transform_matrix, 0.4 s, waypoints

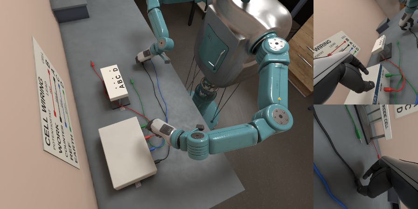R 475 -179 905, -1 -51 -86, 100 -2 0, 13, tips 15 27 124, 15 66 126, 6 44 74. L 603 321 1041, 20 -28 -94, -54 77 -34, 13, tips 15 -27 125, 15 -66 125, 7 -44 74. Base. Camera 726 552 1711, -24 -44 -87, -92 38 6
right matrix: 0.021 1.000 -0.013 0.475 0.862 -0.025 -0.506 -0.179 -0.506 -0.001 -0.863 0.905; gripper: 0.013; thumb: 0.015 0.027 0.124; index: 0.015 0.066 0.126; middle: 0.006 0.044 0.074
left matrix: -0.819 -0.538 0.199 0.603 -0.574 0.771 -0.276 0.321 -0.005 -0.340 -0.940 1.041; gripper: 0.013; thumb: 0.015 -0.027 0.125; index: 0.015 -0.066 0.125; middle: 0.007 -0.044 0.074
base: 0.000 0.000 0.000

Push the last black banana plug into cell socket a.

right matrix: 0.021 1.000 -0.013 0.475 0.863 -0.025 -0.505 -0.179 -0.505 -0.001 -0.863 0.896; thumb: 0.015 0.027 0.125; index: 0.015 0.067 0.126; middle: 0.006 0.043 0.074
